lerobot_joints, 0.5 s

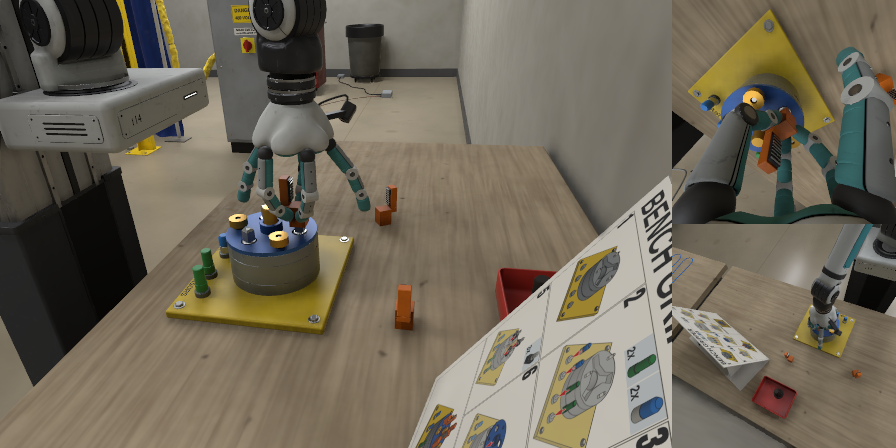R joints 19 20 125 -2 37 71, 450 -141 121, -3 -1 -100, 1 -100 1, 19, tips 0 -17 146, 90 -29 145, 10 15 145, -10 15 145, -89 -29 145. Torso joints 755. Base. Camera 626 -697 392, -19 87 -46, 98 20 -4
{"j1.pos": 19.4, "j2.pos": 19.8, "j3.pos": 125.1, "j4.pos": -1.5, "j5.pos": 36.7, "j6.pos": 71.4, "grip.pos": 12, "thumb_x.pos": 0.0, "thumb_y.pos": -17.4, "thumb_z.pos": 145.6, "index_x.pos": 89.8, "index_y.pos": -29.5, "index_z.pos": 144.7, "middle_x.pos": 9.8, "middle_y.pos": 14.7, "middle_z.pos": 145.1, "ring_x.pos": -9.6, "ring_y.pos": 14.7, "ring_z.pos": 145.3, "little_x.pos": -89.3, "little_y.pos": -28.9, "little_z.pos": 145.3, "t1.pos": 755.0, "forward.pos": 0.0, "left.pos": 0.0, "turn_left.pos": 0.0}

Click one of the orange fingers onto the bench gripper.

{"j1.pos": 19.5, "j2.pos": 21.0, "j3.pos": 125.1, "j4.pos": -1.6, "j5.pos": 35.4, "j6.pos": 71.4, "grip.pos": 3, "thumb_x.pos": 0.0, "thumb_y.pos": 13.5, "thumb_z.pos": 122.2, "index_x.pos": 90.0, "index_y.pos": -29.6, "index_z.pos": 144.7, "middle_x.pos": 2.9, "middle_y.pos": -11.4, "middle_z.pos": 128.1, "ring_x.pos": -1.6, "ring_y.pos": -13.3, "ring_z.pos": 126.3, "little_x.pos": -89.0, "little_y.pos": -28.7, "little_z.pos": 145.4, "t1.pos": 755.0, "forward.pos": 0.0, "left.pos": 0.0, "turn_left.pos": 0.0}
